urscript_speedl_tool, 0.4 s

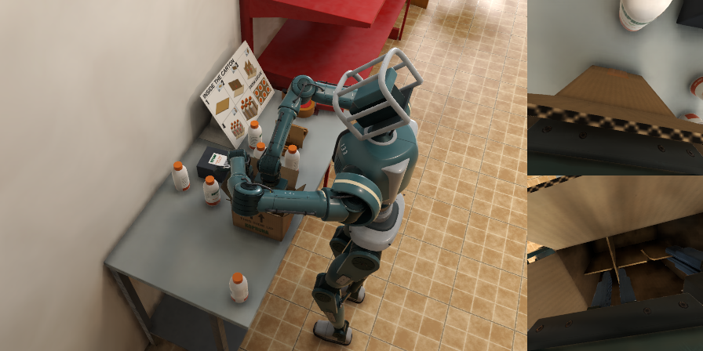R 15 1407 1029, 4 100 8, -92 0 40, 14. L -91 1448 1075, 7 100 -2, 39 -1 92, 2. Base. Camera 2432, -1 78 63, 100 1 0

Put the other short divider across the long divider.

speedl(in_tool([-0.007, 0.000, -0.069, 0.00, 0.00, 0.00]), a=5) # right
rq_move(223) # right
speedl(in_tool([-0.002, -0.002, -0.020, 0.00, 0.00, 0.00]), a=5) # left
rq_move(216) # left
set_base([0.000, 0.000, 0.000])
